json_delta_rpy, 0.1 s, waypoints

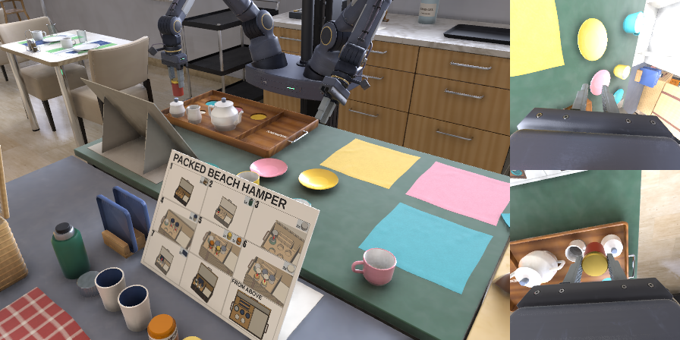R 506 -269 173, 1 0 -100, -9 -100 0, 44. L 461 378 166, 64 -8 -77, 76 -10 64, 25. Base. Camera 1545 1008 711, -66 -56 -51, -63 77 -3

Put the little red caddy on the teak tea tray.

{"right": {"position": {"x": -58.1, "y": 5.0, "z": -0.6}, "rotation": {"roll": -0.2, "pitch": 0.4, "yaw": -0.1}, "grip": 0.31}, "left": {"position": {"x": 0.0, "y": 0.7, "z": -0.2}, "rotation": {"roll": 0.0, "pitch": -0.1, "yaw": 0.1}}, "base": {"forward": 0.1, "left": 0.1, "turn_left": 0.0}}
